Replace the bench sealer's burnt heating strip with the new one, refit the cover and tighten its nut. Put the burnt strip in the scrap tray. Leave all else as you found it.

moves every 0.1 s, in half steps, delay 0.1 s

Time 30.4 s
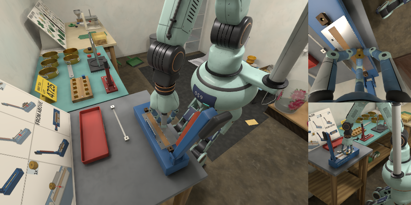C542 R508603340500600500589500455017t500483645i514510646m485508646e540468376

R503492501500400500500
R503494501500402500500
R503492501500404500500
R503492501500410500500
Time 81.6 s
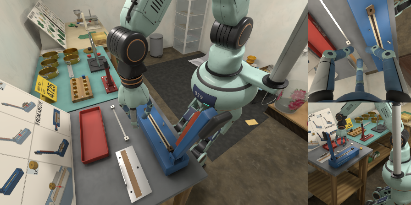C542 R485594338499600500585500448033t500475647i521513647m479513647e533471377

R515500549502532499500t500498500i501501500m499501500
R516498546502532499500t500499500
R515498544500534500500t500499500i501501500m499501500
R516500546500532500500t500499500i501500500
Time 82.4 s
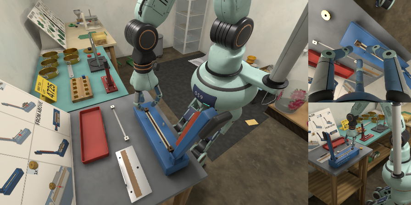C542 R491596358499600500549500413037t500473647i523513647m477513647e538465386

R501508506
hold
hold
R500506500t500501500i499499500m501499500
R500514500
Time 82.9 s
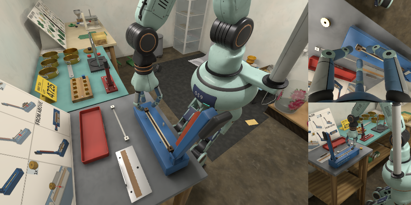C542 R491598359500600500543500410037t500473647i523513647m477513647e537466386

R500518500t500507498i491495497m509495497
R500516500t500501500i499500500m501500500
R500516500t500508497i490494496m511494496
R500516500t500499501i502502501m498501501
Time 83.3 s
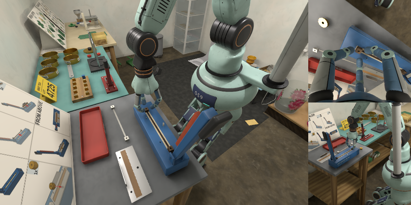C542 R491601359500600500544500410027t500477646i518510645m482511645e535468384

R502514499
R500514500i505503502
R500508500m497502501
hold
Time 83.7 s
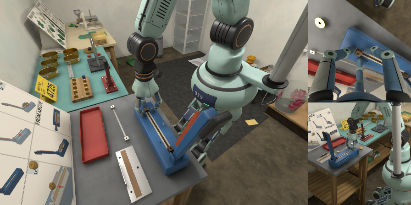C542 R491605359500600500544500410029t500477646i519512646m481511646e532469383

Rt500505500i497498500m503498500
hold
Rt500505500i496498500m504498500
Rt500505500i496498500m504498500
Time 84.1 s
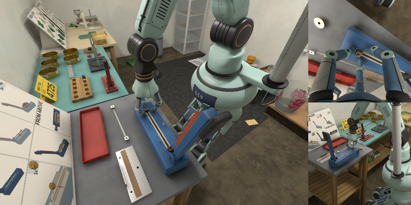C542 R491605359500600500544500410026t500480647i518511646m482510646e532469383

Rt500505500i496498500m504498500
Rt500505500i496498500m504498500
Rt500500499i496497500m504498500
Rt500499499i496497500m499500500
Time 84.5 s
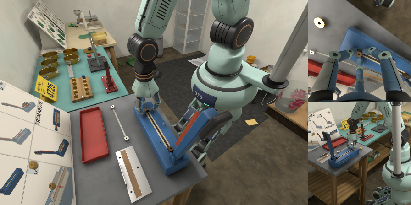C542 R491605359500600500544500410017t500484647i514509646m485509647e532469383

Rt500507497i495497497m506496497
Rt500518492i483491489m518490489
Rt500522489i478488484m524486484
Rt500521489i478488484m525486483
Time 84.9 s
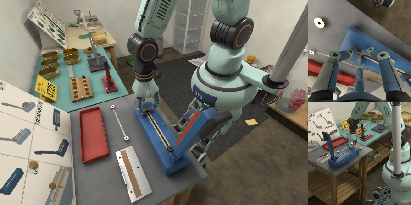C542 R491605359500600500544500410013t500486646i512506646m486508646e532469383

Rt500522487i475488482m527485480
Rt500523486i472487480m530489479
Rt500524485i471489479m531491479
Ri471490480m531493480
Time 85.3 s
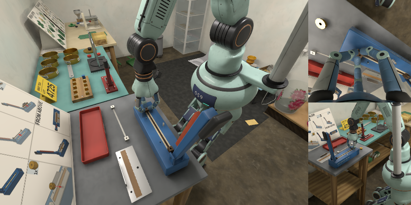C542 R491605360500600501543501410008t500489645i512502644m487500644e532469383

Rt500522486i471492480
hold
R503498494i470492479m532493478
R503496494
R502494495
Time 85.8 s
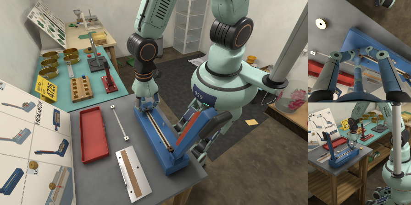C542 R491605360500600501543501410008t500489645i512501644m487501644e532469383

hold
R502496492
Rt500521487i469492479m533494478
hold
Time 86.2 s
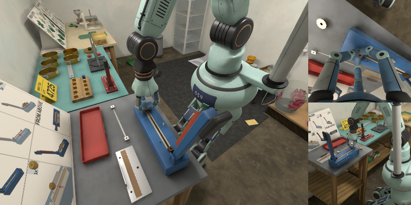C542 R491604360500600501543501410008t500489645i512501644m487501644e533469383

hold
R502500495
R501500497t500520487i468492477m534494477
R501500497
R501500497t500519488m533495478
R501498497i469492478
hold
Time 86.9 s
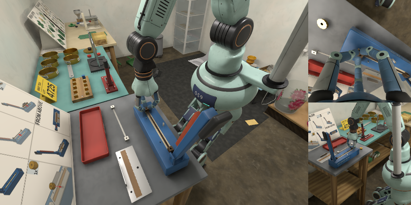C542 R491604360500600501543501410007t500490645i512502644m487502644e533469384

R501498497
Rt500518489i469493478m533495478
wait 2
R499500498t500516490m534495478
R499498498
hold
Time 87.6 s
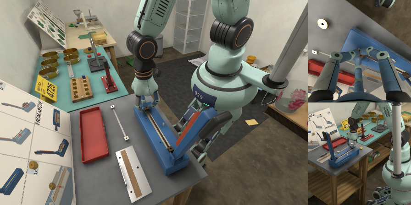C542 R490603360500600500543500410007t500491644i512503644m487503645e533469384

R502496499497500499500
R502496499t500515491i468492478m534495477
R500496500
R499496498
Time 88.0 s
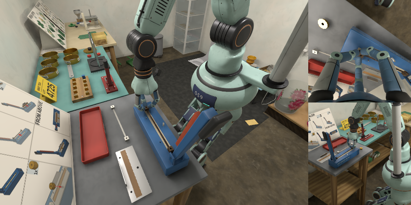C542 R491603360500600499543499410007t500491644i512504644m487503645e533468384

R499496498497500499500t500511494i470494481m532497480
Rt500508496i474497485m528499484
R502498499t500510494i471495481m531497481
R502498499t500512493i466491475m535494476
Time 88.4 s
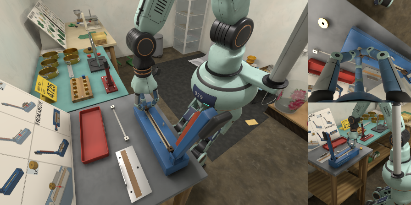C542 R490602360500600498543498410007t500491644i512504645m487504645e534468385

Rt500513492i464490472m537492473
Ri466491475m535494476
Ri467493477m535495476
Rt500512493
hold
R500500500t500511493
Rm535495476
Rt500511494
R500498500t500508495i468495479m532496479
Rt500510494i466493476m535494476
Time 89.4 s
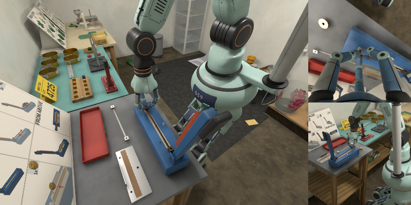C542 R490602361501600498543498410007t500492644i512505645m488505645e534468385

R499500503t500506497i472496483m529497483
Rt500505497i474497485m527498485
Rt500505498
Ri470494481m530495481
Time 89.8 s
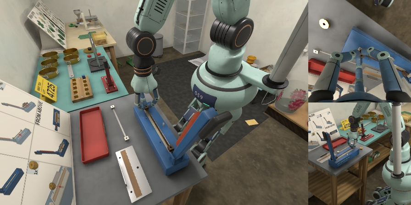C542 R490602361501600498543498410007t500492644i512506645m487505645e534468385

Rt500504498
hold
R500498500
R500494500
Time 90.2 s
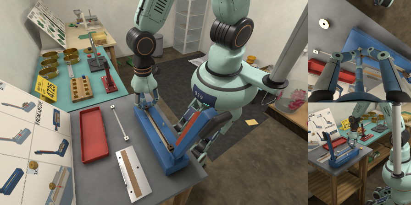C542 R490602361501600498543498410007t500492644i512506645m487506645e534468385

R500490500
R500490500
R497490499
R489490501
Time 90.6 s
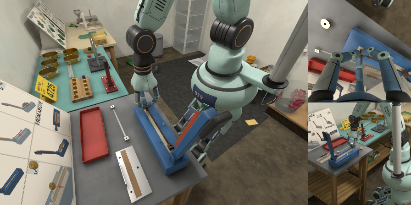C542 R490600361500600498543498410007t500492644i512506645m487506645e535467386

R482490501
R479490500499500498500
R475492500
R463498504
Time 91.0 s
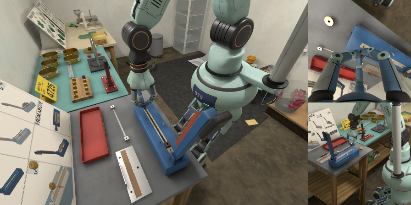C542 R487597361501600498543498410007t500492644i512506645m487506645e535467387

R447500504500502500500t500503498
R440502503
R440502503501502502500
R441502505i470493481
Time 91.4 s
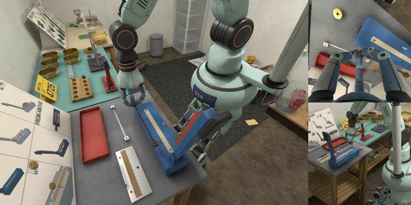C542 R477597362502600498543497410007t500492644i512506645m487506645e529470386

R441502505498502501500
R438502504498502501500
R441502505
R441502505501502502500
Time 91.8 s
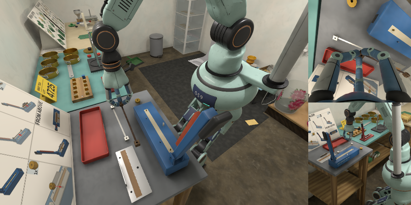C542 R463598362501600497541497409007t500492644i512506645m487506645e522475386

R441502505t500503499
R441504505500502500500
R441504505i470493480
R441502505500502500500m531494480
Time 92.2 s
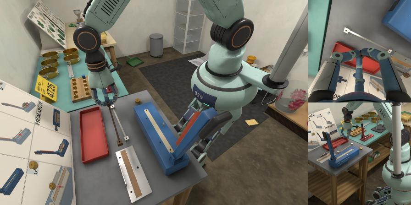C542 R450598363501600498540497408008t500492644i512506645m487506645e514482385

R441502505
R441504505499502503500
R443504504499502503500m530494481
R456510503
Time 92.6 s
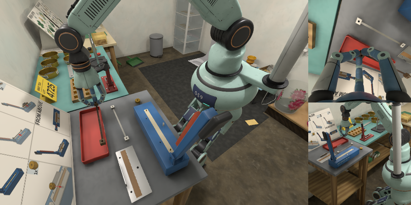C542 R437599364501600498539497408008t500492644i512506645m487505645e507490386

R471520502
R478522501m531494480
R480522502
R487524500
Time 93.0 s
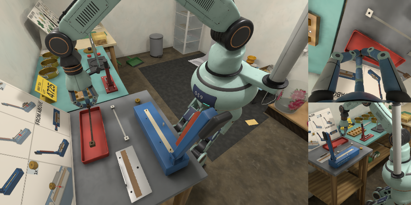C542 R429602365501600498539498408008t500492644i512506645m487505645e502497386

R497526499
R502526499
R500524500
R500514500
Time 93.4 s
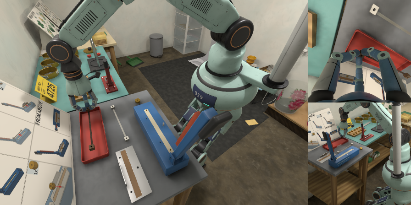C542 R428608365501600498538498408008t500492644i512506645m487505645e499500385

R500504500t500502499
hold
hold
R500508500
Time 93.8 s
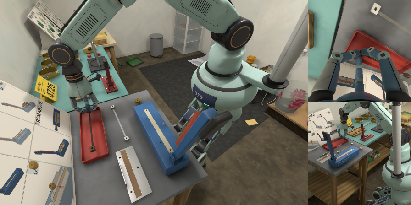C542 R428610365501600498538498408008t500492645i512506645m487505645e499501385

R500516500
R499520498
R499520498
R500520500
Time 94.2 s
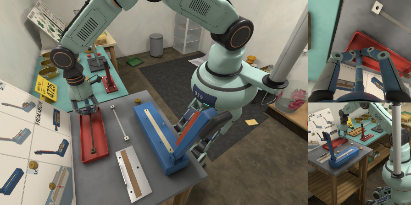C542 R428613365501600498539498408008t500492645i512506645m487505645e498503385

R500518500
R502514499503500501500
R502510499
R500506500503500501500
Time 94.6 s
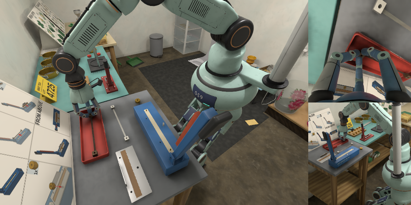C542 R428617364500600499539499408008t500492645i512506645m487505645e497505384

R500506500504500503500
hold
hold
hold
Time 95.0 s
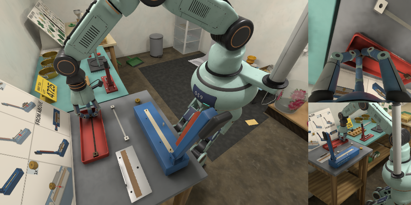C542 R428618365499600501539501408008t500492645i512506645m487505645e497505383

Rt500501500i478491487m523492486
Ri491498496m509498496
Rt500499500i501501500m499501500
Rt500497499i502503500m498503500
Rt500496499i503503500m497503500
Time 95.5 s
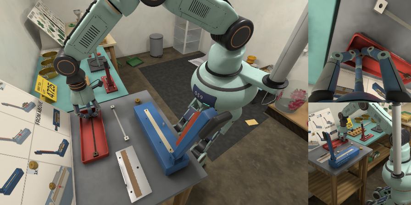C542 R428618365499600500539501408011t500490645i514506645m485505646e497505383

hold
hold
Rt500496501i499500500m500501500
Rt500495502i500501501m500501501
R500496500t500495502m500502501
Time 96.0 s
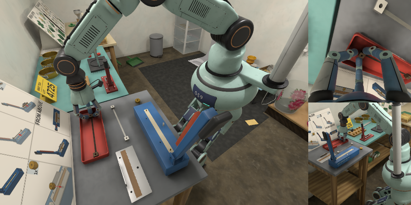C542 R428618364499600500539501408017t500486645i516508645m483508646e497505383

R501492497i501501501
R501492497
R502492499t500497500i502501500m498501500
R500486500
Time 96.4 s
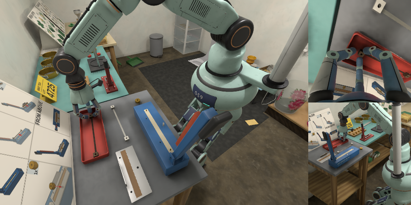C542 R428616364499600500538501408021t500481646i516509646m483509646e498505383

R500480500t500496500i503502500m497502500
R500476500
R500476500
R500486500
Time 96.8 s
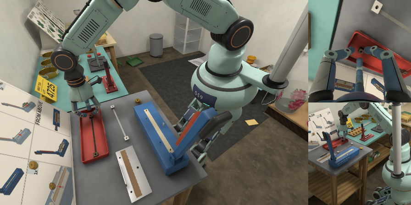C542 R428612364499600500539501408028t500477646i519511646m481511646e499502384

hold
hold
R520496512
R539492526
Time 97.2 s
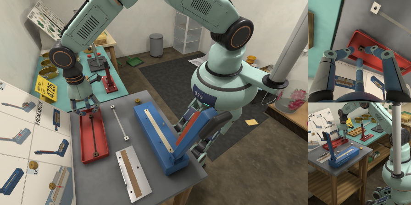C542 R428611364499600500538501408030t500477646i520511646m480511646e499501384

R544494531500498500500
R541500530499494498500i501501500m499500500
R539502529501492497500
R537504530502492499500
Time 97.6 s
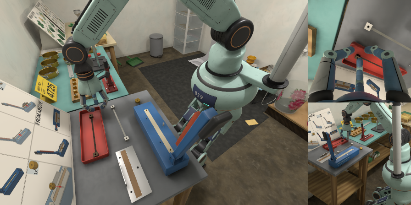C542 R437610370499600500540500409030t500477646i520511646m480511646e504493387

R540504531500492500500
R539506529499492498500
R533516523
R523526517
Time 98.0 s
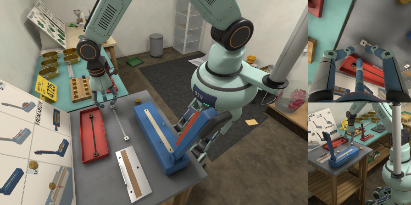C542 R445611377500600500546500411031t500477646i521512646m479511647e507488389

R512520509
hold
hold
R500506500
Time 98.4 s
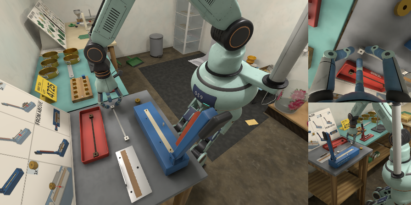C542 R448615379500600500546500411031t500477646i521512646m479511647e507488390

R501512502
R500514500
R500514500
R500514500
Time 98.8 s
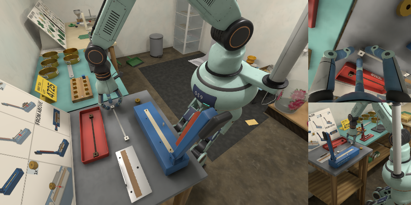C542 R448617379500600500546500411031t500477646i521512646m479511647e506489390

R500512500
R500508500
hold
Rt500505500i496498500m504498500
hold
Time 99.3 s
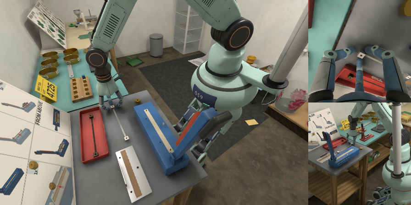C542 R448619379500600500546500411031t500477646i521512646m479511646e505491389

hold
Rt500505500i496498500m504498500
Rt500505500i496498500m504498500
Ri496498500m504498500
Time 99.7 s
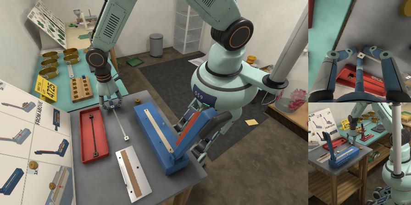C542 R448619379500600500546500411022t500482646i517510646m483509646e505491389

Rt500505500i496497500m504498500
Rt500505500i500499500m501500500
R500502500t500505500i500500499m500501500
Rt500505500i500500499
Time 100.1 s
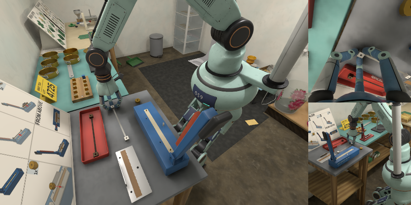C542 R448619379500600500546500411014t500489647i515508647m485508647e505491389

Rt500504498i493496497m507496497
Rt500512492i480489489m519489489
Rt500520486i471484480m529483479
Rt500522484i469483477m531483476
